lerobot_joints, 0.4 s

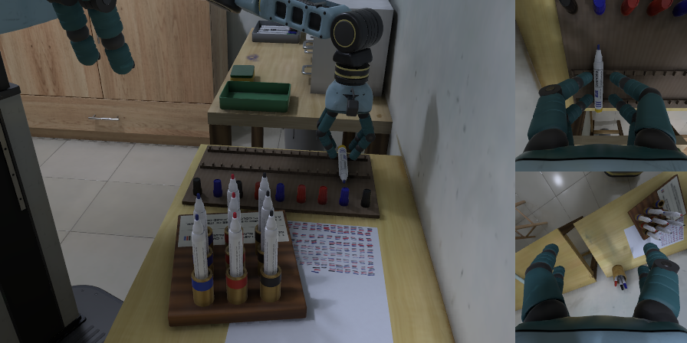R joints 92 37 -66 78 86 -115 -49, 536 -220 1137, 0 0 -100, 0 100 0, 112, tips 19 -66 131, 19 66 131, -19 66 131, -19 -66 131. L joints 43 48 -46 72 62 -85 39, 522 377 817, 0 -2 -100, -90 -44 1, 22, tips 19 19 131, 19 -19 131, -19 -20 131, -19 19 132. Torso joints 723. Base. Camera 822 -383 1241, -47 72 -51, 84 55 0
{"right_j1.pos": 92.2, "right_j2.pos": 36.7, "right_j3.pos": -65.8, "right_j4.pos": 77.9, "right_j5.pos": 86.0, "right_j6.pos": -115.2, "right_j7.pos": -49.3, "right_grip.pos": 100, "right_thumb_x.pos": 18.6, "right_thumb_y.pos": -65.9, "right_thumb_z.pos": 131.2, "right_index_x.pos": 18.6, "right_index_y.pos": 65.7, "right_index_z.pos": 131.2, "right_middle_x.pos": -18.6, "right_middle_y.pos": 65.7, "right_middle_z.pos": 131.2, "right_ring_x.pos": -18.6, "right_ring_y.pos": -65.7, "right_ring_z.pos": 131.2, "left_j1.pos": 42.6, "left_j2.pos": 48.0, "left_j3.pos": -46.1, "left_j4.pos": 71.8, "left_j5.pos": 61.7, "left_j6.pos": -84.7, "left_j7.pos": 39.3, "left_grip.pos": 20, "left_thumb_x.pos": 18.6, "left_thumb_y.pos": 19.2, "left_thumb_z.pos": 130.9, "left_index_x.pos": 18.6, "left_index_y.pos": -19.4, "left_index_z.pos": 131.2, "left_middle_x.pos": -18.6, "left_middle_y.pos": -19.6, "left_middle_z.pos": 130.5, "left_ring_x.pos": -18.6, "left_ring_y.pos": 19.4, "left_ring_z.pos": 131.6, "t1.pos": 723.0, "forward.pos": 0.0, "left.pos": 0.0, "turn_left.pos": 0.0}

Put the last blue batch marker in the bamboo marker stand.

{"right_j1.pos": 92.2, "right_j2.pos": 36.6, "right_j3.pos": -65.8, "right_j4.pos": 77.8, "right_j5.pos": 86.0, "right_j6.pos": -115.2, "right_j7.pos": -49.4, "right_grip.pos": 100, "right_thumb_x.pos": 18.6, "right_thumb_y.pos": -65.8, "right_thumb_z.pos": 131.2, "right_index_x.pos": 18.6, "right_index_y.pos": 65.7, "right_index_z.pos": 131.2, "right_middle_x.pos": -18.6, "right_middle_y.pos": 65.7, "right_middle_z.pos": 131.2, "right_ring_x.pos": -18.6, "right_ring_y.pos": -65.7, "right_ring_z.pos": 131.2, "left_j1.pos": 42.6, "left_j2.pos": 46.8, "left_j3.pos": -47.0, "left_j4.pos": 70.2, "left_j5.pos": 60.0, "left_j6.pos": -83.6, "left_j7.pos": 39.0, "left_grip.pos": 20, "left_thumb_x.pos": 18.6, "left_thumb_y.pos": 19.3, "left_thumb_z.pos": 130.9, "left_index_x.pos": 18.6, "left_index_y.pos": -18.9, "left_index_z.pos": 131.2, "left_middle_x.pos": -18.6, "left_middle_y.pos": -19.6, "left_middle_z.pos": 130.5, "left_ring_x.pos": -18.6, "left_ring_y.pos": 19.4, "left_ring_z.pos": 131.6, "t1.pos": 723.0, "forward.pos": -0.1, "left.pos": 0.0, "turn_left.pos": 0.0}
